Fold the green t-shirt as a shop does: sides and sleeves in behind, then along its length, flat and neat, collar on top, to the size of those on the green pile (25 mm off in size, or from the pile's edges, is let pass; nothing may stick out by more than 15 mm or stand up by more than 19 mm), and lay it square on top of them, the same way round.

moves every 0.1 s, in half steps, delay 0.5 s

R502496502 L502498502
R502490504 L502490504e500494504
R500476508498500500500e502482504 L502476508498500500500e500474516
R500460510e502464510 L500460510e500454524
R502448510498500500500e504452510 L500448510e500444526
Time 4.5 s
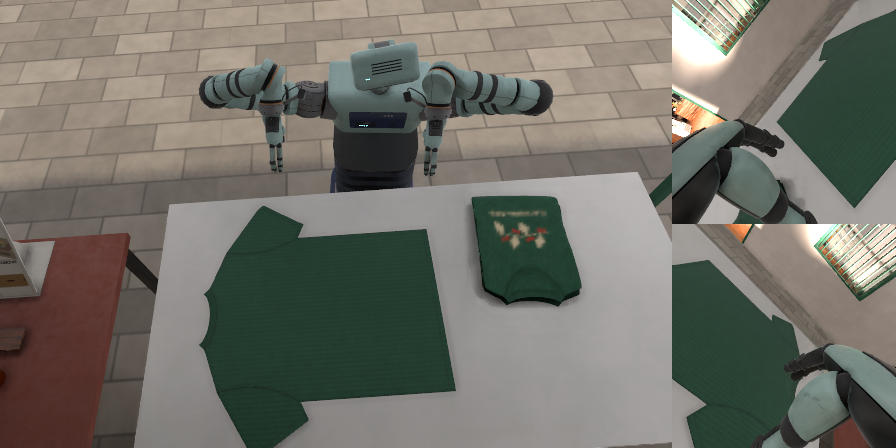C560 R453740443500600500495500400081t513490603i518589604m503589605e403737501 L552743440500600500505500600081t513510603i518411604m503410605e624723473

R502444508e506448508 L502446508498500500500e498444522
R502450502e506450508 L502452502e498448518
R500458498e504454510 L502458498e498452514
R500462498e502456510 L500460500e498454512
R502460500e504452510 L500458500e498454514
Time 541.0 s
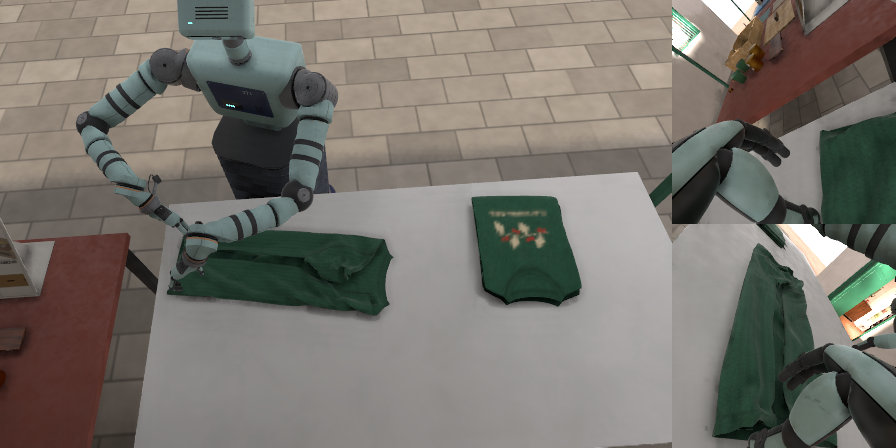C560 R368804423504600497583495444057t512505605i518574605m503574605e302760493 L383797377504600502586496550056t513495604i518427605m503426605e463766428

R502504512498512498500 L456524507500496498500
R502502508 L474514506
R502498504500502500500 L494502504498498500500
hold
hold
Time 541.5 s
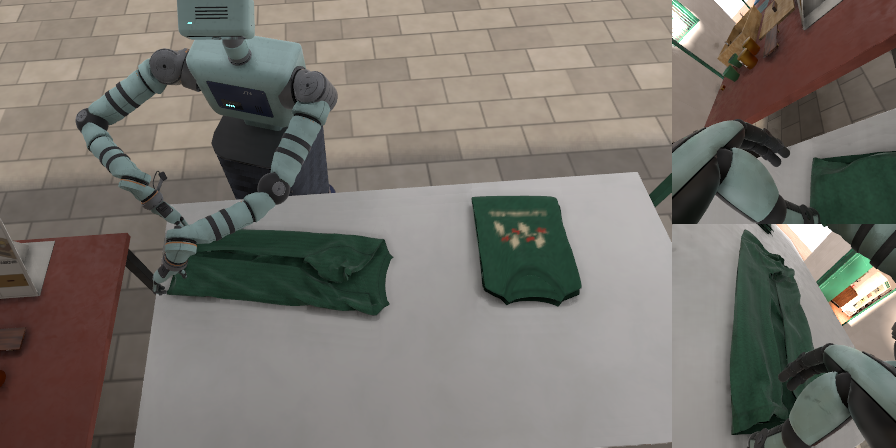C560 R367806426505600496575494434057t512505605i518574605m503574605e300761497 L368804378505600504583493555056t513495604i518427605m503426605e447762432

hold
hold
hold
R502498500
L506494504
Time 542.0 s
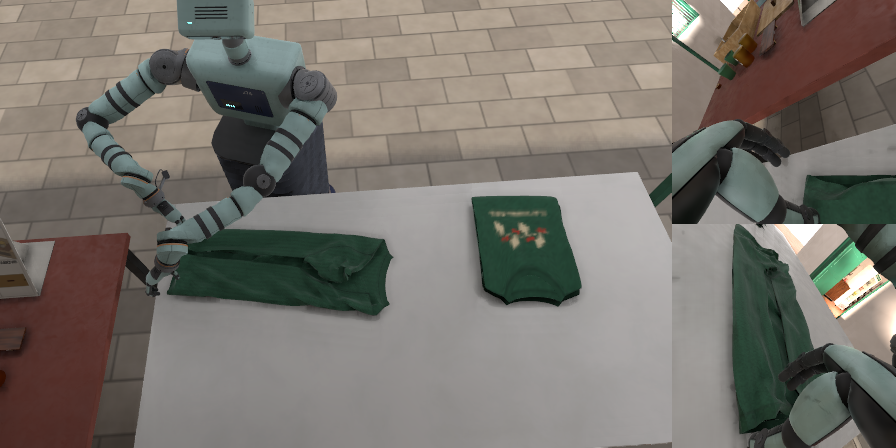C560 R367807427505600495572493431057t512505605i518574605m503574605e300762499 L363807379506600504582493556056t513495604i518427605m503426605e438758435

hold
L504496504
hold
R502500502 L504500504
R502508502500500502500 L506508504500500502500
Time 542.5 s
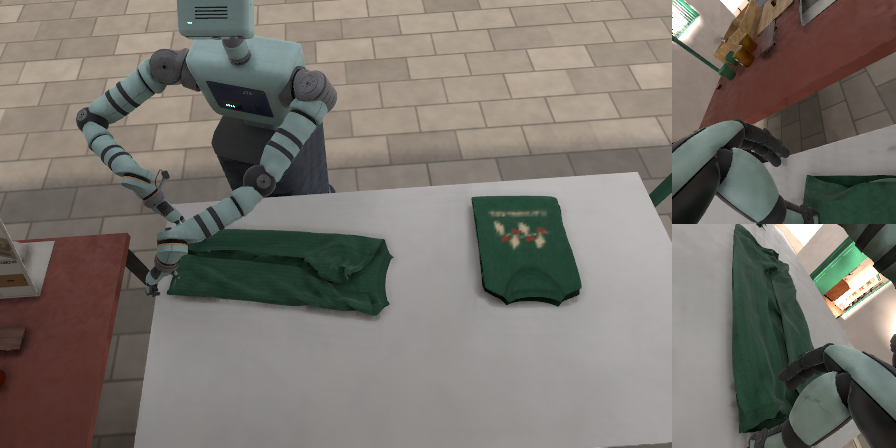C560 R367807427505600495572493431057t512505605i518574605m503574605e300762499 L363807379506600504582493556056t513495604i518427605m503426605e438758435

R504514502 L506514504
R504516502 L504516504498500502500
R502516502 L504516506
R502516502 L504514506500500502500
R502516500500500502500 L504514504500500502500
R502516500 L506514504
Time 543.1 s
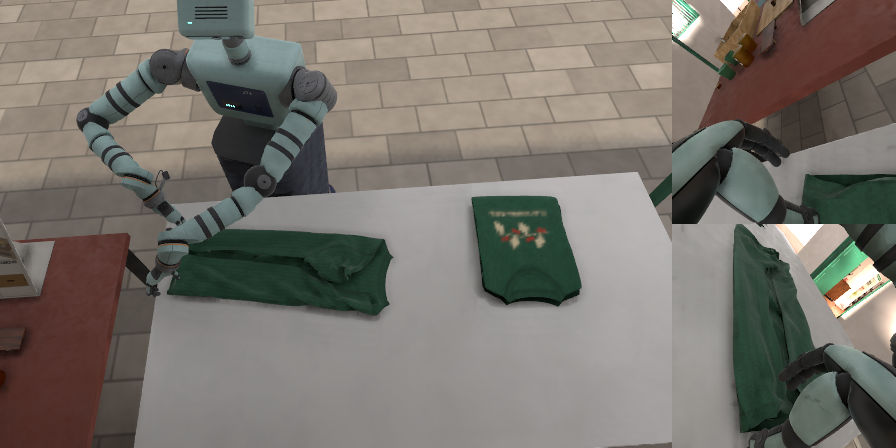C560 R367808427505600495572493431057t512505605i518574605m503574605e300762499 L363808379506600504582493556056t513495604i518427605m503426605e438759435

R504514502 L506514506498500502500
R504514502 L504514506
R502512502 L506510504500500502500
L504502504
hold
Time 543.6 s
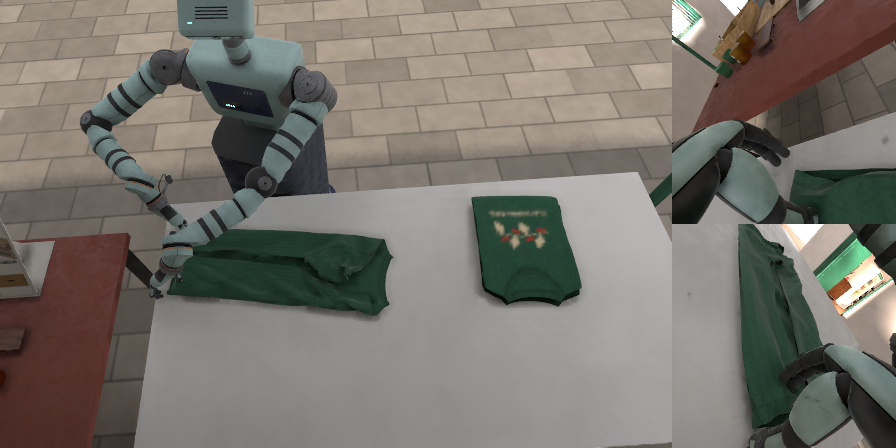C560 R367814427504600496572494431057t512505605i518574605m503574605e301765500 L363814379504600503583495556056t513495604i518427605m503426605e438761436

R502498500502500502500
Rm500499500
hold
R502498502500500500500
R502500502 L504498502
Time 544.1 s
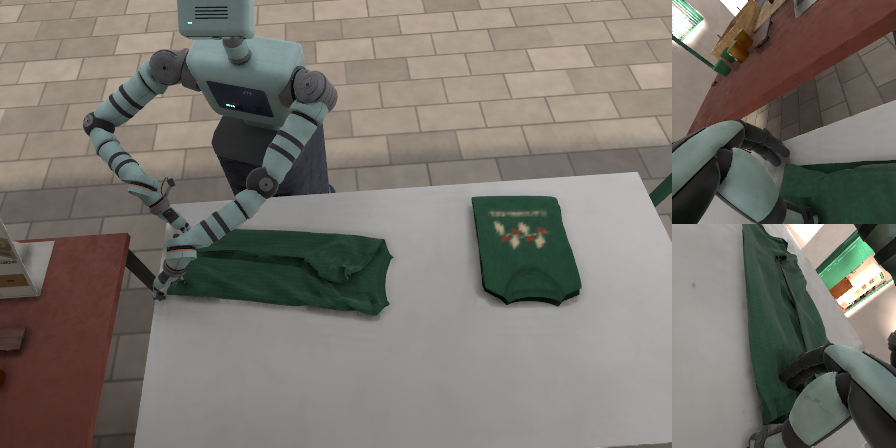C560 R367817427504600496572494431057t512505605i518574605m503574605e302767500 L364818379503600503583496556056t513495604i518427605m503426605e438763437

L504500504
R502500502 L504502504
R502502502 L506502502
L506502504
R502502500
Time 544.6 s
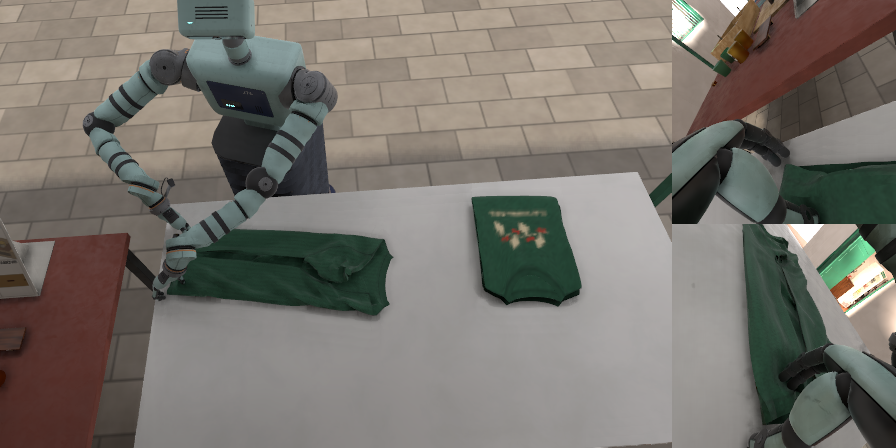C560 R367817427504600496572495431057t512505605i518574605m503574605e302767499 L364818379503600503583496556056t513495604i518427605m503426605e438763437

hold
L504502502m501500500
hold
hold
Rt500501500i500499500m500498501 Lt500498501i500501500m500501500
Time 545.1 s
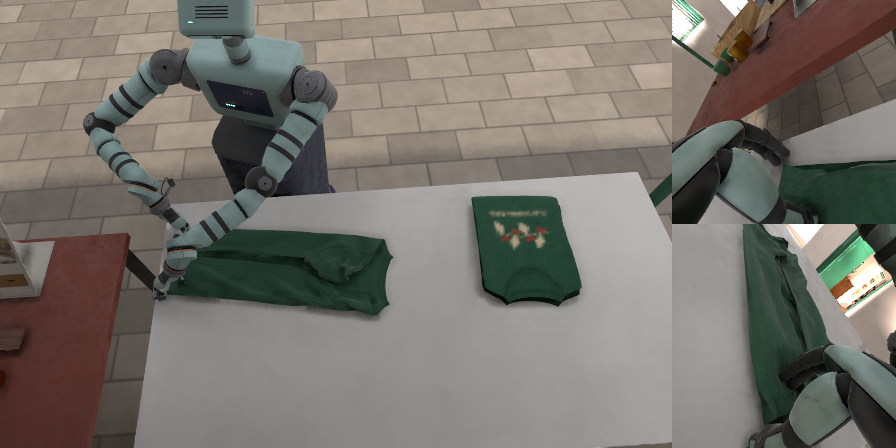C560 R367818427504600496572494431057t512505605i518574605m503574605e302768500 L364818379503600502583496556056t512495604i518427605m503426605e438763437

R502502500t500505500i500495500m500495501 L506502504t500494500i500504500m500505500
R504502500500500500500 L508502506
R506502498t500505500i500495500m500495500 L508502506t500496500i500505500m500505500
R506502498500500500500t500504500i500495500m500495500 L508502504t500495500i500505500m500505500
R504502498t500504500i500495500m500495500 L508502504500500498500t500495500i500505500m500505500
R504502498500500500500t500504500i500495500m500495500 L508502506i500505500m500505500
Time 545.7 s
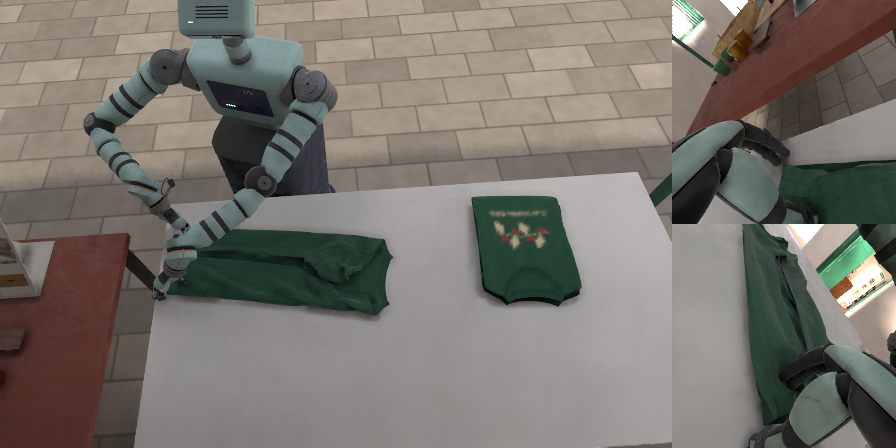C560 R367818427504600496572494431056t512505605i518573605m503574605e302768500 L364818379503600503583496556056t513495605i518427605m504426605e437762437

R504502498t500504500i500495500 L508502506t500496500i500505500m500505500
R504502498500500498500t500504500i500495500m500496501 L508502506502502500500t500496500i500505500m500505500
R504504498t500504500i500495500m500496501 L508504506t500496500i500506500m500505500
R504504500t500504500i500495500m500496501 L508504506t500496500i500506500m500505500
R506504498t500505500i500495500m500495500 L508502504500500498500t500496500i500506500m500505500
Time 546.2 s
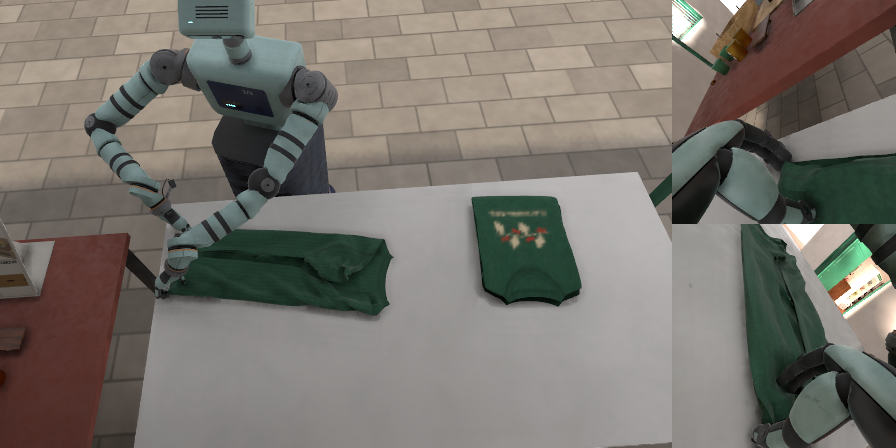C560 R368818426505600495572493431043t513511605i518566605m503568605e302768499 L365818380504600503582495556043t513490604i518433605m504434605e439764437

R506502498500502500500t500505500i500495500m500495500 L508502504t500496500i500506500m500505500
R504502498500502498500t500505500i500494500m500495500 L508504506t500496500i500506500m500505500
R504504498500500498500t500505500i500494500 L508504506502500498500t500496500i500506500m500505500
R504504498t500505500i500494500m500496501 L508504506t500496500i500507499m500505500
R504504498500500500500t500506500i500493500m500496501 L508502506t500496500i500507499m500505500
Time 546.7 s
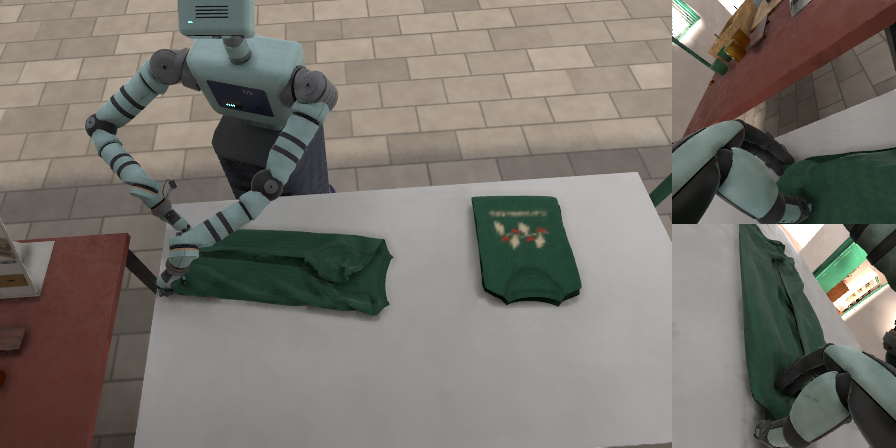C560 R369818425506600494572491431034t512515605i518560605m503564605e303769499 L366818381505600503583494556032t513485604i518439606m504441605e441766436

R506504498t500506500i500493500m500496501 L508502504t500496500i500506500m500505500
R506502498500500498500t500506499i500492499m500495500 L506502504t500497500i500505500m500505500
R504504500t500506499i500492499m500495500 L508502506t500496500i500505500m500505500
R504504500498500500500t500506500i500492499m500496500 L508504506502500498500i500506500m500505500
Ri500493499m500496501 L506502504t500496501i500506500m500505500
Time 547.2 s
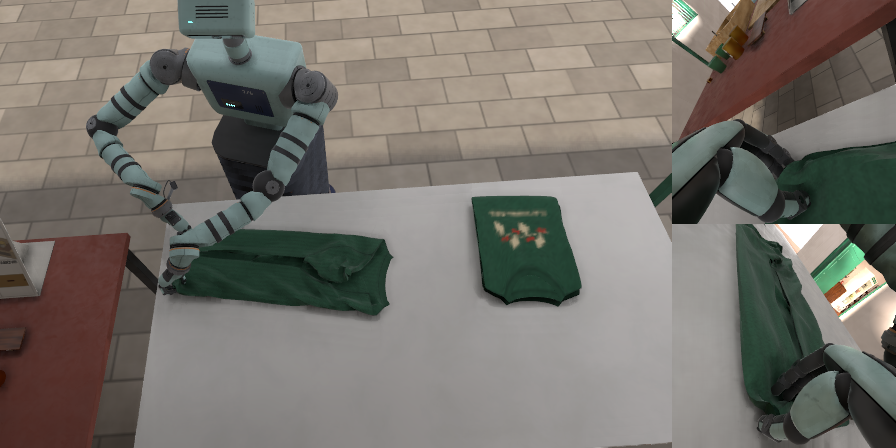C560 R370818424507599493572490431023t512521605i518553606m503558605e304770498 L367818382506600504583493556019t513479604i518447605m504448605e442766436

Rt500505500i500493498m500496501 Lt500497501i499507499m500506500
R502504502502500500500t500507499i500494498m500496500 L504504502t500496500i499508498m500506499
Rt500508499m500501500 Lt500493500m500506499
Rt501507498m500499499 Lt500496499i500504499m500502499
Rt501511496i498492497m500498499 Lt501491498i499506498m500504498
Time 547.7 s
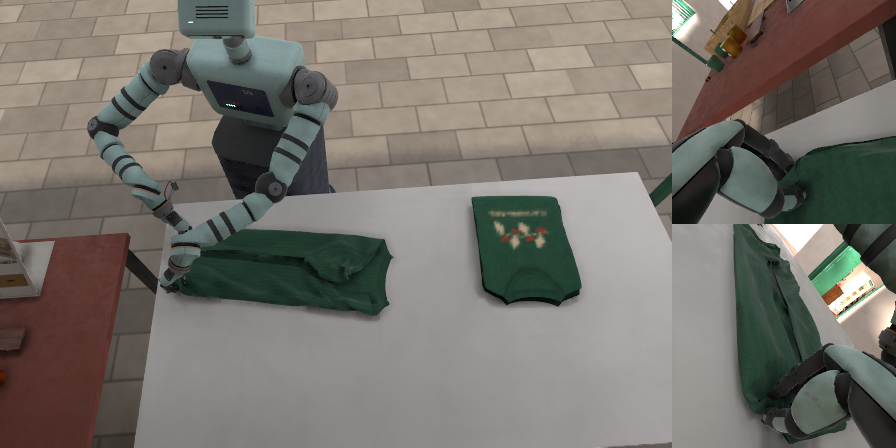C560 R371818423508599491572488431008t513528605i518545606m503552605e304770498 L368818382507600505583491556007t513474604i518454606m504455606e444768436

Rt501513495i498490496m500496499 Lt501486496i499510496m500506497
Lt501485496i499511496
Lm501506497
Lt501485496m502507497
hold
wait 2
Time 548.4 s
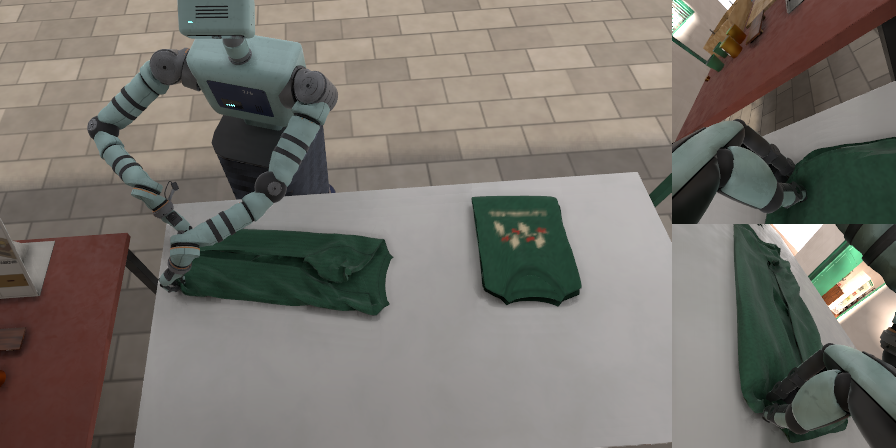C560 R371818424509599492572488431003t512530605i518543606m503549604e304770498 L368818383507600505583491556003t513474605i518458606m503459606e444767436

Rt502515495i498489495m501497499 Lt501482494i496509496m500508496
Rt503521491i498485493m501495498 Lt502475490i495513493m500510494
Rt503523490i498483492m501494498 Lt502473490i496515493m500511494
R500502500m500495498 L506502502498500502500t503473489i497516492
R502494498504496504500 L508492502496502506500
R504486498508494510500 L508480500494504508500
R506478500510492512500 L506472500494508510500
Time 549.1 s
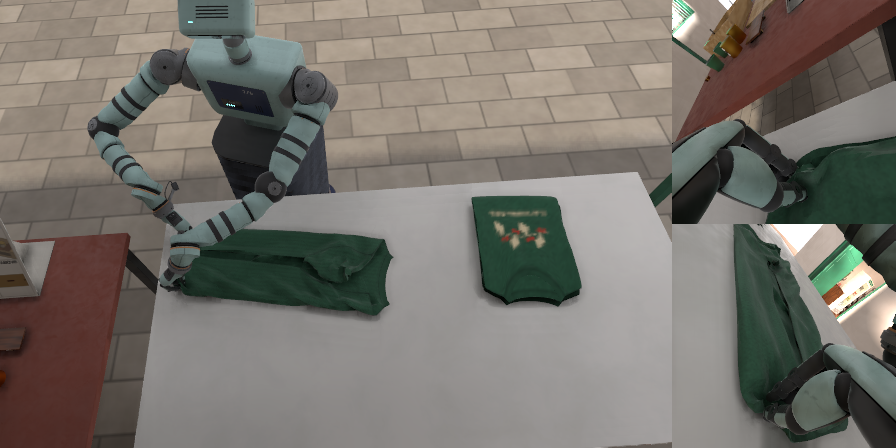C560 R371818424509599492572488431003t512530605i518542606m503548604e304770498 L368818382507600505583491556002t513474605i520460605m505459607e444767436

R506474502510492510500 L508470502494510508500
R506474504506490508500 L506472504496512506500
R506476504502486504500 L506476504500516502500
R506476502502484502500 L506478502500516500500
R506476502500484500500 L506478500500516500500
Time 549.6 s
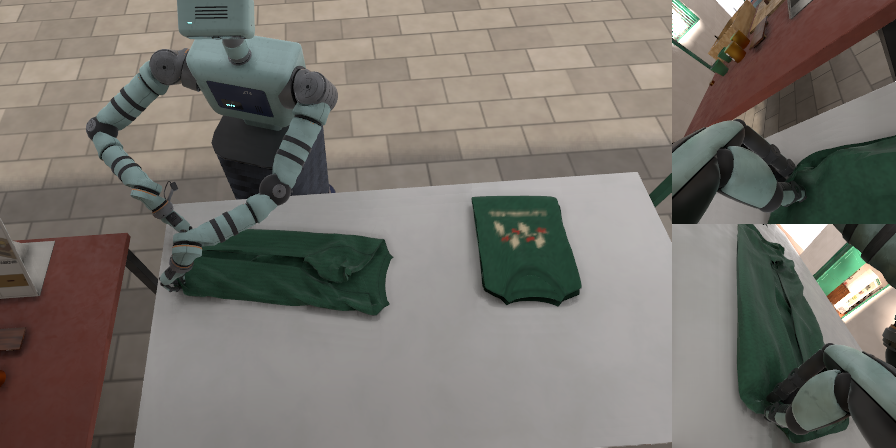C560 R371817423506600495573493433001t512531604i517542605m504547604e304769496 L369816382504600502584495555001t512473605i518460605m501459607e447770435

R506476502500484500500 L506478500500518500500
R506476502500484500500 L506478500500518502500
R508474504500484500500 L508476500500516502500
R508472504500482500500 L508474502500516500500
R508472502500482500500 L508472502500516500500
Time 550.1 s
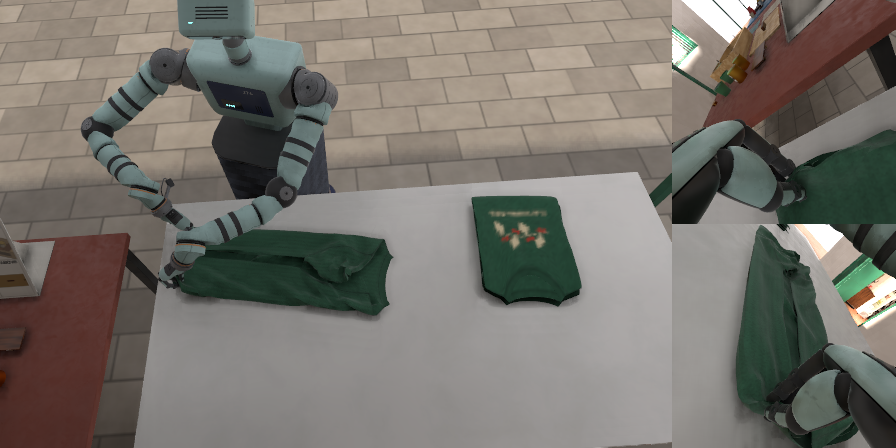C560 R372811424500600500581500441001t512531604i517542605m504547604e305763491 L370810382500600499590500544001t512473605i518460605m501459607e451769433

R508472502500484500500 L508472502500516500500
R510470502500484500500 L510472502500516500500
R510470502502486500500 L510472500500516500500
R506480502502492500500 L506482500500510500500
R504492502500496500500 L504492502
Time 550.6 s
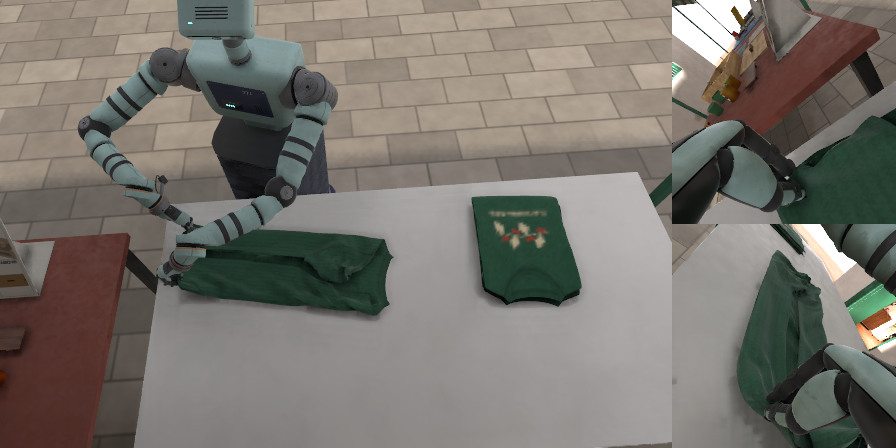C560 R374804424500600500589500455001t512531604i517542605m504547604e305759488 L371804381499600499596501529001t513473605i518460605m501459607e451766431

hold
hold
hold
hold
hold
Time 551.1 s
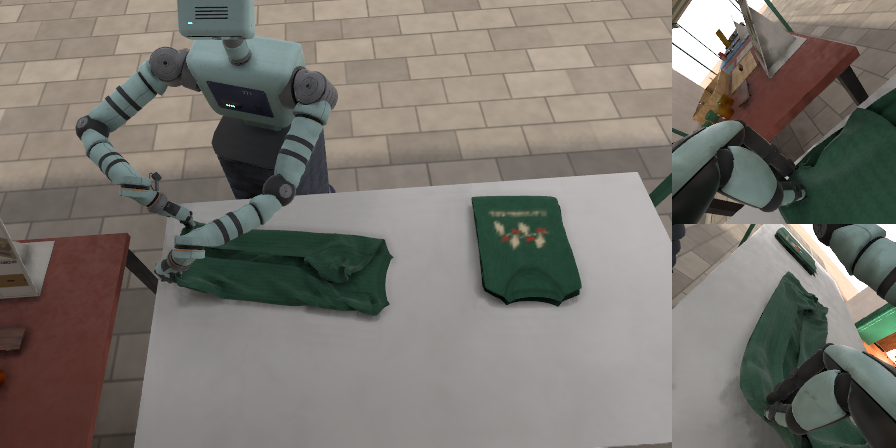C560 R375798424500600501594500467001t512531604i517542605m504547604e306756485 L372798381499600499599501515001t513473605i518460605m501459607e451762430

L502498502
hold
L504498502
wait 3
R502494502 L504494502500502500500
R510482502500494500500 L508480502500508500500
R518466502498486500500 L516464502500516500500
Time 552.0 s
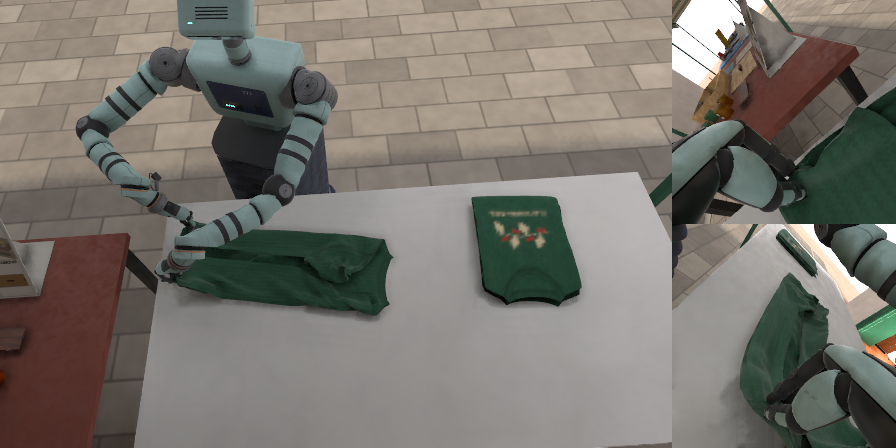C560 R375798424500600501595500467001t512531604i517542605m504547604e306756485 L372798381499600500599501515001t513473605i518460605m501459607e451762430

R522460502498482500500 L522458502500520498500
R524462502500482500500 L524460502500520498500
R524464500500484500500 L524462502500516500500
R526464500500488500500 L524464502502514500500
R528466500500492500500 L528464500502512500500
R528468500500494500500 L530466500500508500500
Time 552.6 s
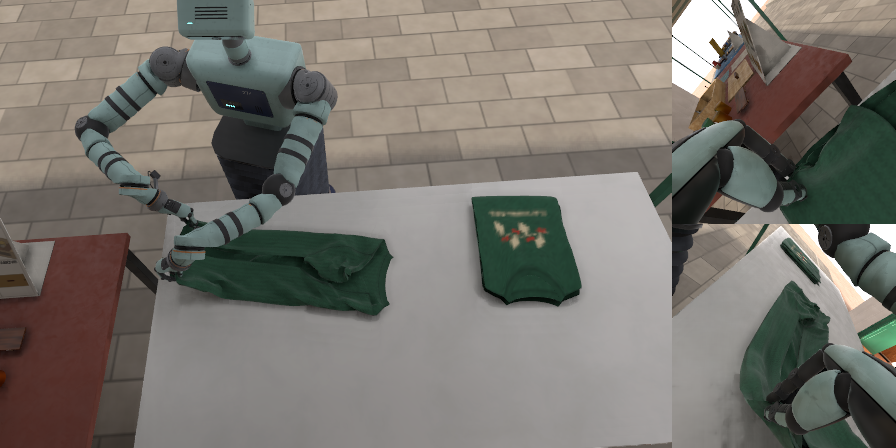C560 R378793424500600500597500474001t512531604i517542605m504547604e307754483 L374794380500600500600500507001t513473605i518460605m501459607e451760429

R532468500500494500500 L532466502500506500500
R532468502500494500500 L534468500500506500500
R532470500500496500500 L534470500
R534472500500498500500 L532470500500502500500
R534472500 L534472500
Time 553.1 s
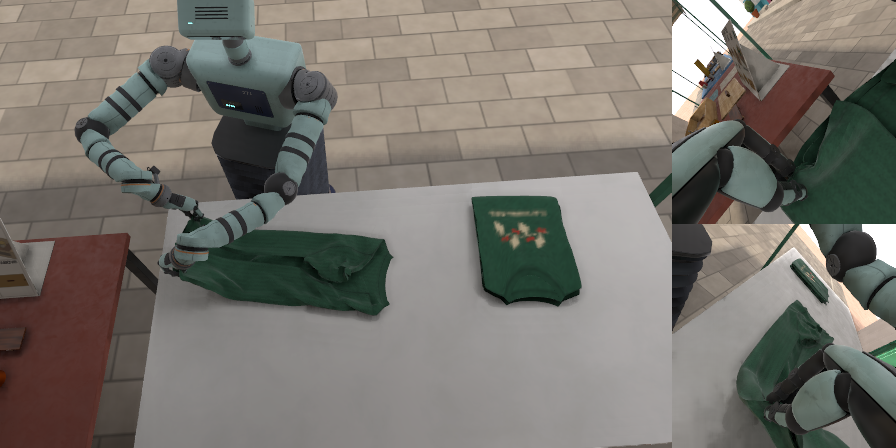C560 R384784423500600500599500485001t512531604i517542605m504547604e311750477 L381785380500600500600500493001t513473605i518460605m501460607e453756427

R534472500 L534474500
R534474500 L536474499
R534476500 L534476502
R520484500 L522484502
L508492502
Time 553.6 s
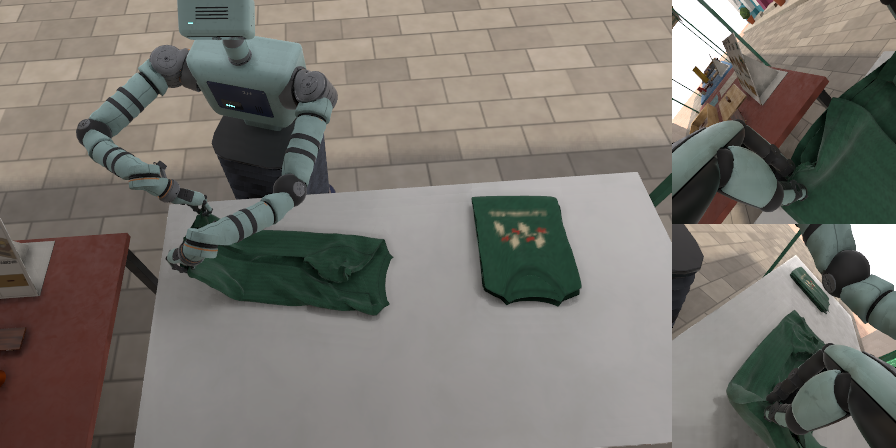C560 R393777423500600500599500489001t512531604i517542605m504547604e316745472 L389777379500600500599500490001t513473605i518460605m501460607e459754425

hold
hold
hold
R502496502
hold
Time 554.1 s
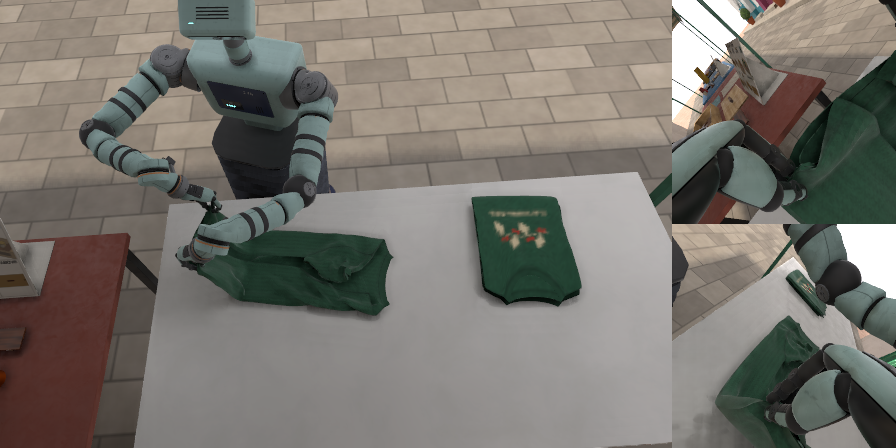C560 R400772422500600500599500489001t512531604i517542605m504547604e322741467 L397772378500600500599500490001t513473605i518460605m501460607e466754423

L500496504
hold
hold
hold
hold
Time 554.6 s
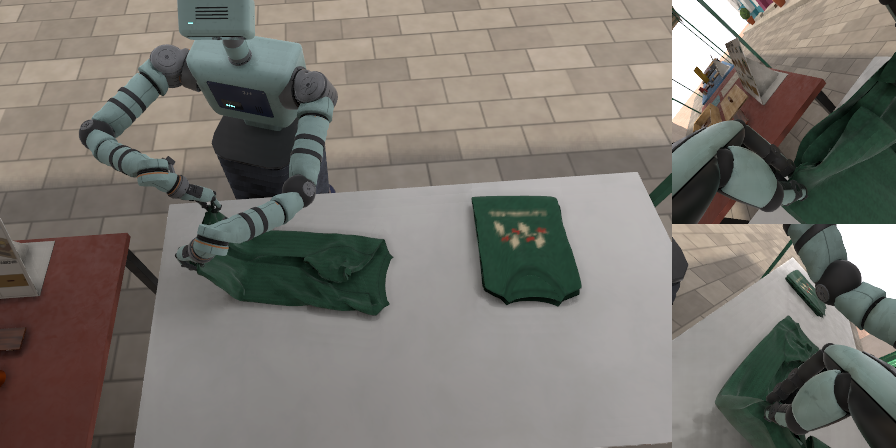C560 R400772422500600500599500489001t512531604i517542605m504547604e322741467 L397772378500600500599500490001t513473605i518460605m501460607e466753423

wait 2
B500502500
B498509500
B496519500
B495529500
B493538500
B491547500
L504496502 B489554500
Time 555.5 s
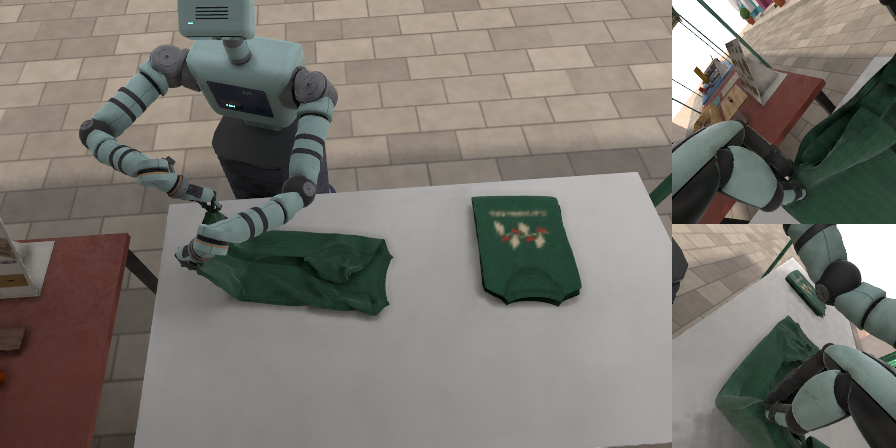C560 R400772422500600500599500489001t512531604i517542605m504547604e322741467 L397772378500600500599500490001t513473605i518460605m501460607e466753423

B488559501
B488563501
B487565500
B487565500
B488563501
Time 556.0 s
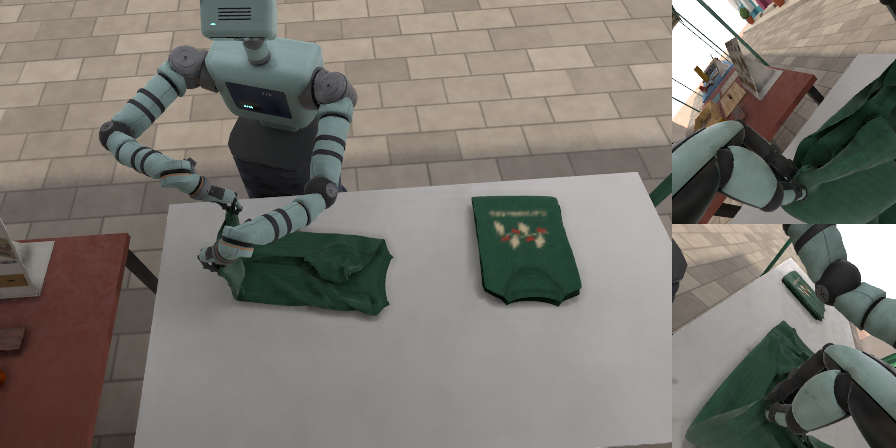C560 R418772420500600500599500489001t512531604i517542605m504547604e340741465 L414772376500600500599500490001t513473605i518460605m501460607e484754421

B489559501
B489553500
B491547500
B492539500
B494530500
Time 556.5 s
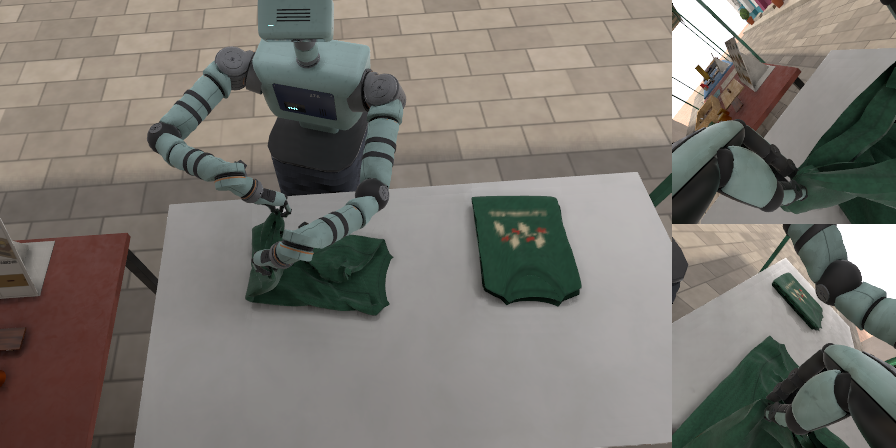C560 R453772417500600500599500489001t512531604i517542605m504547604e375741462 L450772373500600500599500490001t513473605i518460605m501460607e518753418

B496519501
B498509501
hold
hold
hold
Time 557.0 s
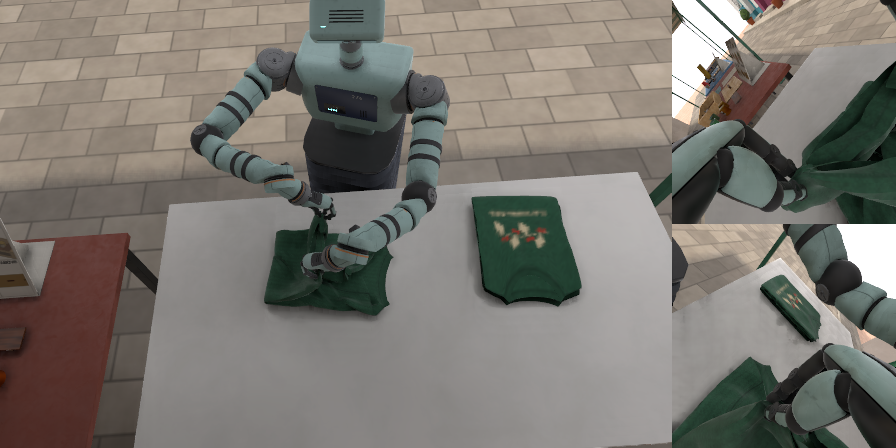C560 R482772414500600500599500489001t512531604i517542605m504547604e403741459 L479772370500600500600500490001t513473605i518460605m501460607e547753416

hold
hold
hold
hold
hold
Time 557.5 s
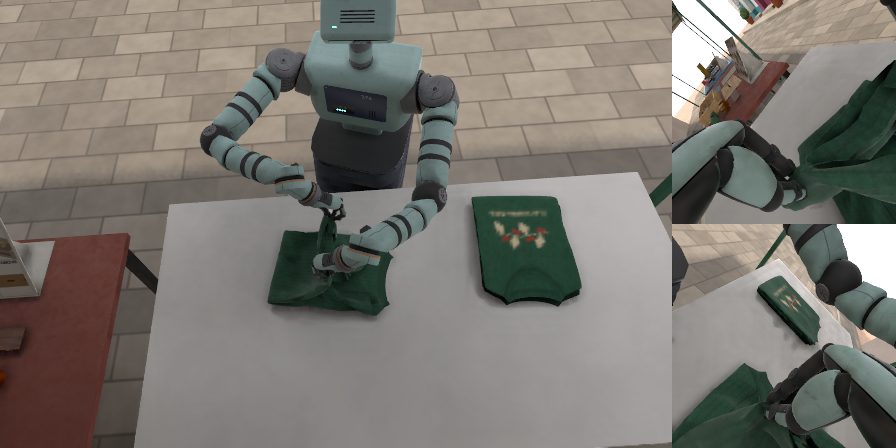C560 R487772414500600500599500490001t512531604i517542605m504547604e408742459 L483772370500600500600500490001t513473605i518460605m501460607e552753415

hold
hold
R514508502500500504500 L514508502500500504500
R528518500500500508500 L526518500500500508500
R534522498500500510500 L532524498500500510500
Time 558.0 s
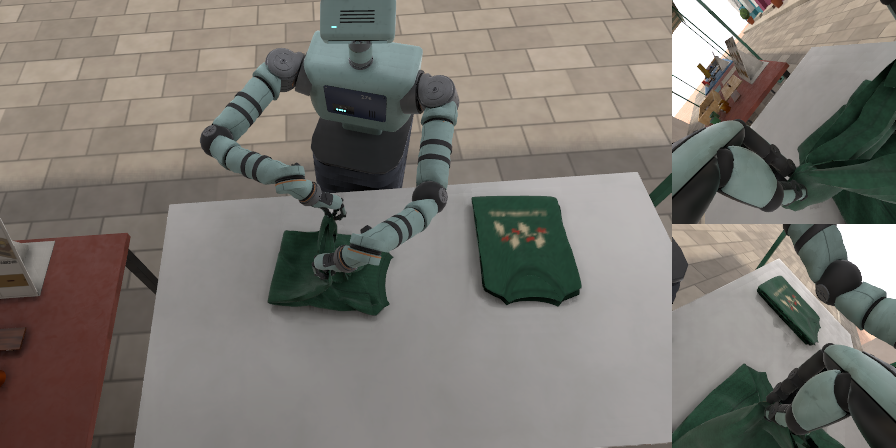C560 R487772414500600500599500490001t512531604i517542605m504547604e408741459 L484772370500600500600500490001t513473605i518460605m501460607e552753415

R532524498500500510500 L532524498502500510500
R530526500500498510500 L528524500502500510500
R528524500500498510500 L524524500500500510500
R526524498500500510500 L524526500500500510500
R524526500500502510500 L524528500502500510500
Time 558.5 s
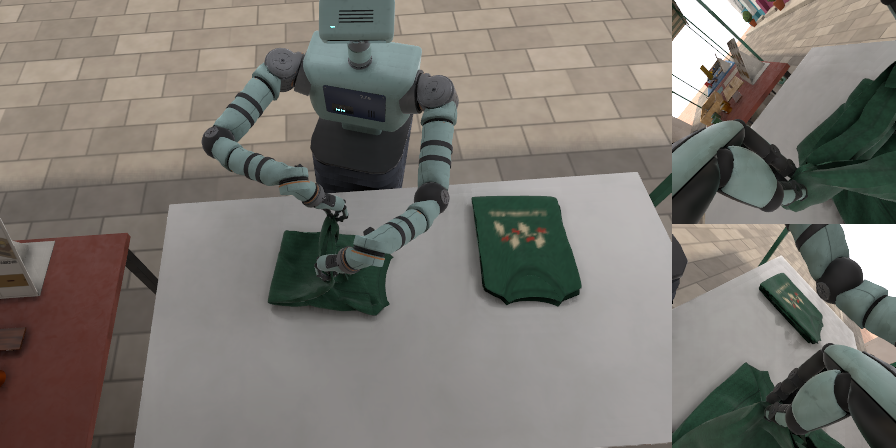C560 R490774414497600500599503490001t512531604i517542605m504547604e411742457 L486774370497600500599503490001t513473605i518460605m501460607e555756416

R524528500500502510500 L524528500502502512500
R524528500500500512500 L524526500500502512500
R524528500500500512500 L524526500500500510500
R522528500500502510500 L522528500500500510500
R522530500500502510500 L520530500500502512500
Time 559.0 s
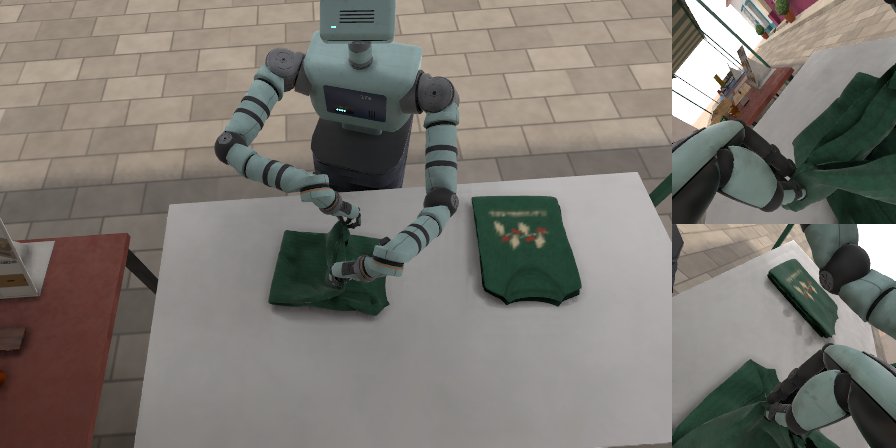C560 R497782412487599502599513491001t512531604i517542605m504547604e420742452 L493782368488599501599513490001t513473605i518459605m501460607e563765418

R520530500500500512500 L518530500500502512500
R520530500500500512500 L518530500502500512500
R520530500500500512500 L518530500502500512500
R518532500500500512500 L518530502500500512500
R516530500500500512500 L516528502500500510500
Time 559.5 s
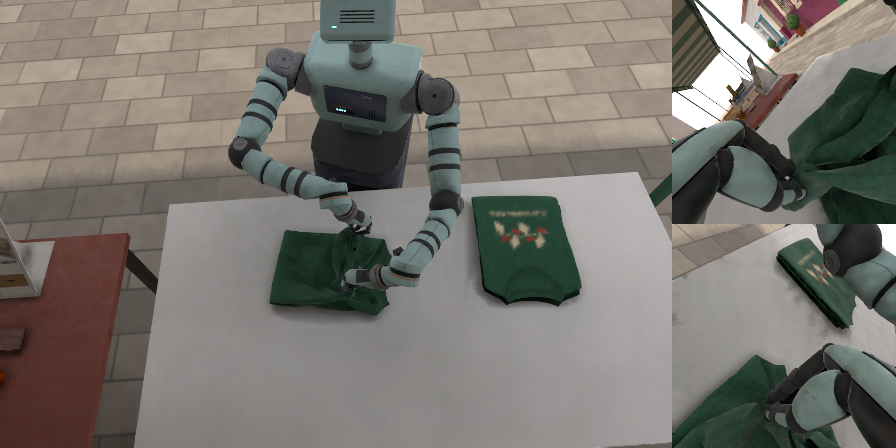C560 R504791411477597503597523490001t512531604i517542605m504547604e429743449 L499790367477597502597523490001t513473605i518459605m501459607e568772421

R508516502 L508518502500500506500
R502502502
hold
hold
hold
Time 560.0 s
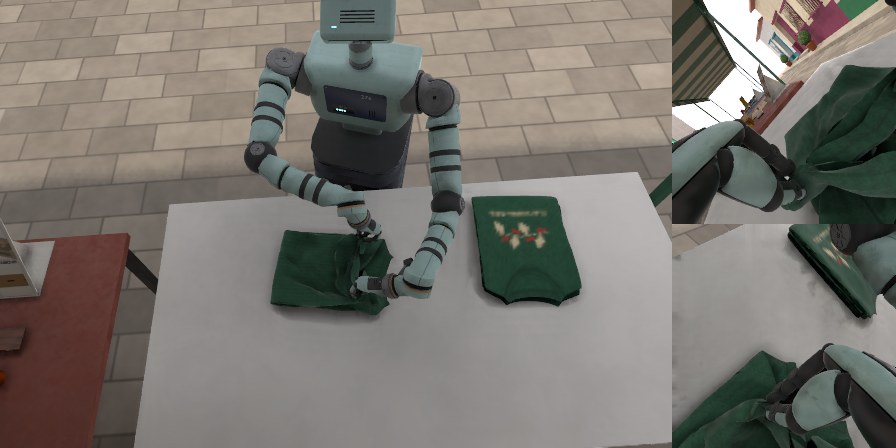C560 R509800410466594504593535490001t512531604i517542605m504547604e440745446 L504800367465594504593535490001t513473605i518459605m501459607e570778425

hold
R502504504498502502500 L502502502500502502500
R504512504500502504500 L504510504500502506500
R504514504500500506500 L506514504500500506500
R504514504500500506500 L506514504500500504500
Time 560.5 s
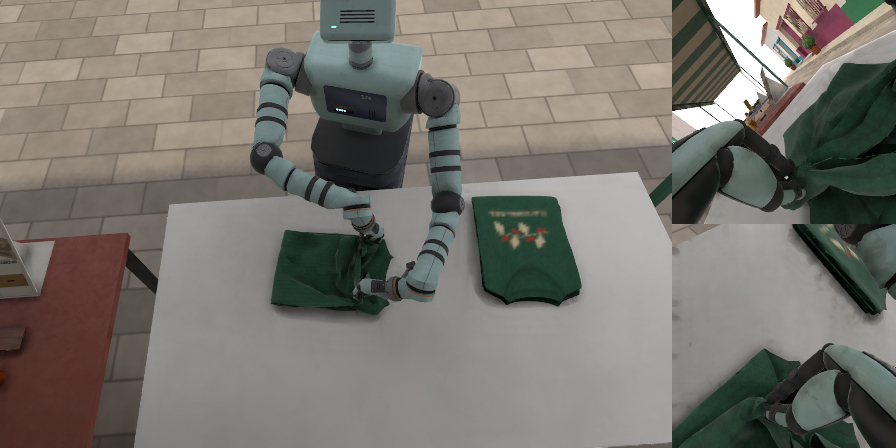C560 R510803410463593505592537490001t512531604i517542605m504547604e443746446 L505802367463593504592537490001t513473605i518459605m501459607e570780426

R504514502500502504500 L504512502500500504500
R504516504500502504500 L502512502500500506500
R502516504500500506500 L502512502500502506500
R502514502500500506500 L502512502500502506500
R504514504500500506500 L502514502500500506500
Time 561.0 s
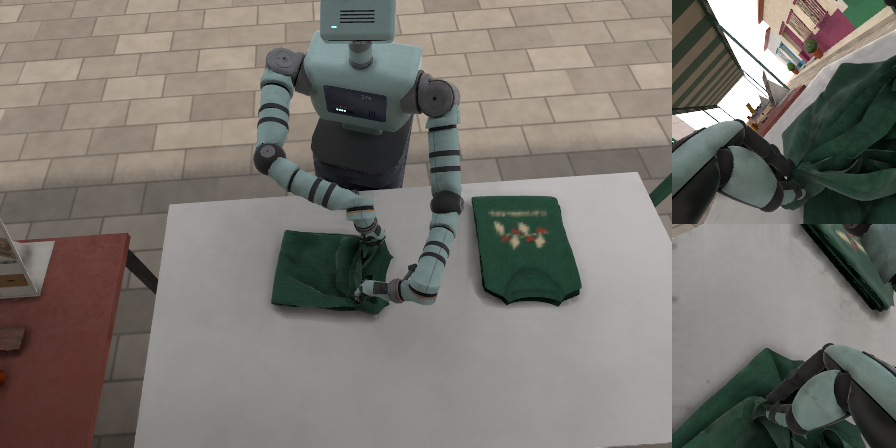C560 R511806410460591505591541489001t512531604i517542605m504547604e445747446 L506805367460591505591541489001t513473605i518459605m501459607e570781427

R502514504498500506500 L502512504500500504500
L500506504500500502500
hold
hold
hold
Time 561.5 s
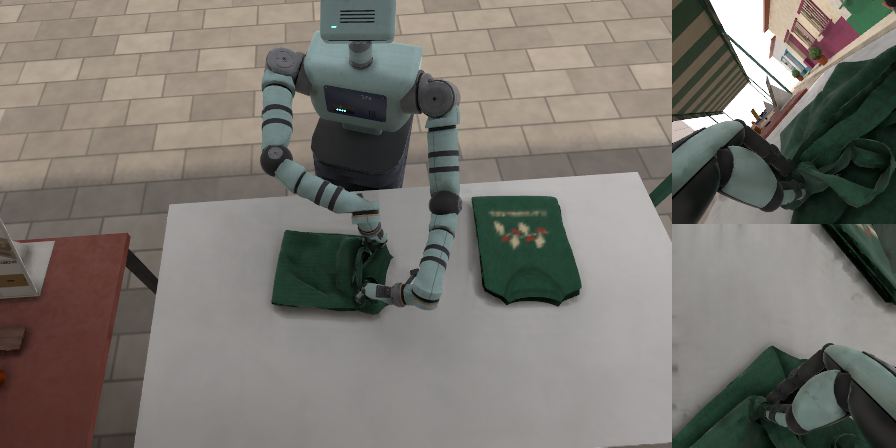C560 R512811410455589506589545489001t512531604i517542605m504547604e450749446 L507810366455589506588546488001t513473605i518459605m501459607e569782427

hold
R500498502502500500500i499484493 L502496502t502474490m503510494
R502500502t503515494i500492496m500500499 Lt501482493i498508496m502504496
R504498504502498500500t502500499i501507500m500507501 L504494502t500497498i500493500m501491499
R508496504t501490500i500517501m500512502 L508494502t500507499i500484501m501487498
R512496504500500498500t501486500i499518500m500511501 L512496500500500498500t500510500i500482500m501483499
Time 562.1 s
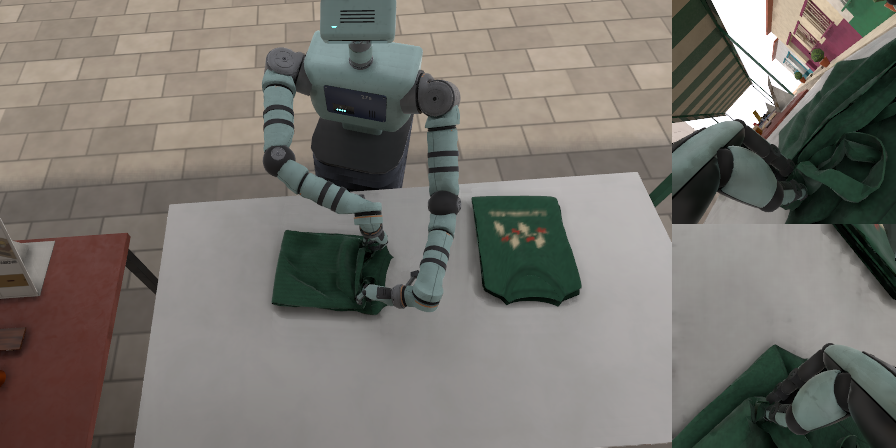C560 R513812410453588505588547488001t512531604i517542605m504547604e451749446 L507811366453588506587547489001t513473605i518459605m501459607e569783428

R516496504498500496500t500486501i499515500 L516496498500500496500t500512500i500483499m501486499
R518496504498500494500t500494500i500506499m500503500 L518496498500498494500t500506500i500493499m501492500
R520494504498500490500 L520496498500498490500t500502500
R522492504498500488500 L522494496498500488500
R524490504498500486500 L524490496498500486500
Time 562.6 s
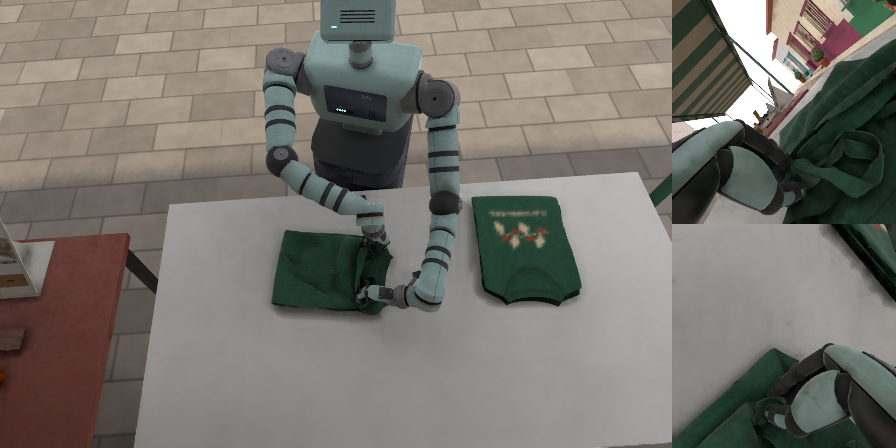C560 R514812411453588506588547490013t513528604i518551606m503555605e453750446 L509811366453588506588547489011t513474604i518450606m503450605e569782428

R524484504498500484500 L524484498498500484500m500501500
R522476504498500482500 L520480500498500482500
R518468504498500480500 L518470500498500480500
R514460504498500478500 L516460502498500478500
R510450506498500476500 L510450502498500478500
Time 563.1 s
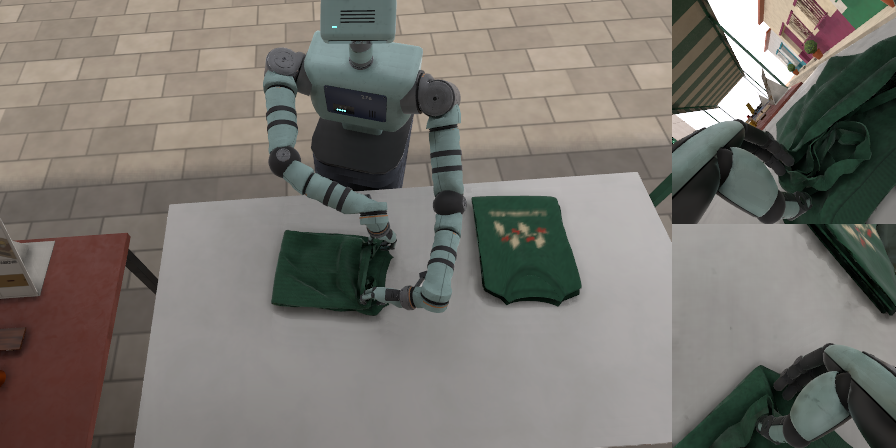C560 R521812411461592505591540489029t513519604i518560605m503560605e455751447 L515811364461592505591540489029t513482604i518440605m504440605e572781427

R504444508498500476500 L504442502498502478500
R496436510498500480500 L498434502498500480500
R490432512498500482500 L490428502498500482500
R484430512500500482500 L482428504498500482500
R480434512500500482500 L478432504498500482500
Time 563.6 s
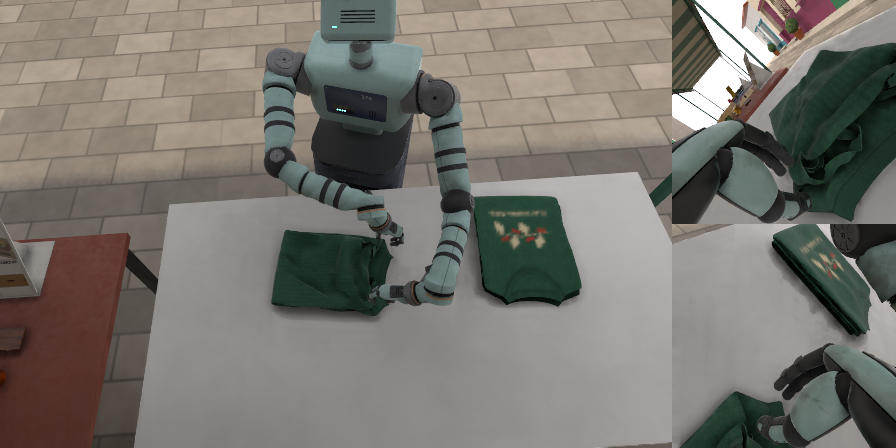C560 R527804411478598503597522488029t513519604i518560605m503560605e451751447 L521804363478598503597522488029t513482604i518440605m504441605e576776425

R484458508 L484456504
R494486506500500496500
R500496502 L500496502500500500500
hold
R496496504500502500500
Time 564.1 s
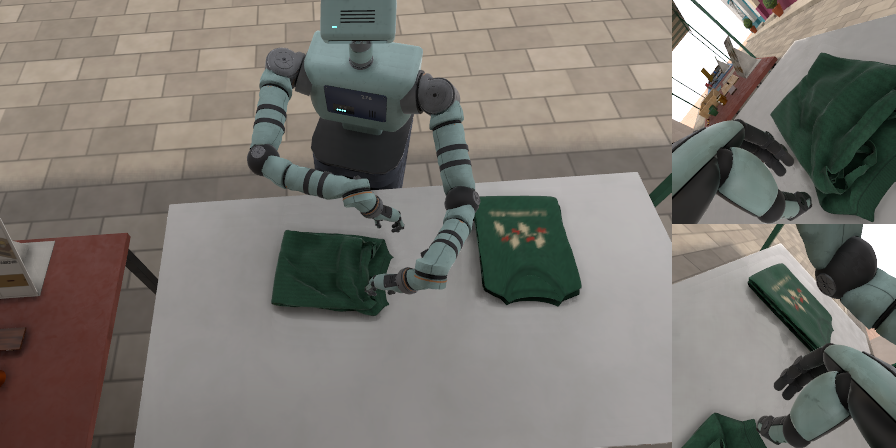C560 R526787413497600501599503488029t513519604i518560605m503560605e440748447 L519787363497600500599503488029t513482604i518440605m504441605e577765419

R476494508500512500500
R456490513500524500500
R448488515500530500500
R450488515500530500500
R452490513502530500500
